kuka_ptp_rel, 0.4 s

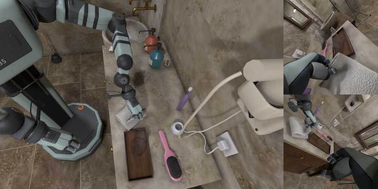R joints 104 39 74 131 63 35 -23, 443 -91 183, 5 2 -100, 94 34 6, 29, tips 12 19 105, 18 60 105, 3 60 105, -11 61 102. L joints 60 49 103 101 39 36 -84, 543 170 62, 8 1 -100, -94 34 -7, 6, tips 14 -41 102, 17 -57 105, 3 -62 105, -10 -56 102. Torso joints 806. Camera 698 -86 737, -24 48 -84, 84 54 7

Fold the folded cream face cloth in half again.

R: PTP_REL {A1 -0.01, A2 0.01, A3 -0.01, A4 -0.04, A5 -0.03, A6 -0.01, A7 -0.05}
R: GRIP(29.0)
L: PTP_REL {A1 -1.45, A2 -1.11, A3 -1.98, A4 -2.59, A5 -4.50, A6 -0.38, A7 -2.89}
L: GRIP(0.0)
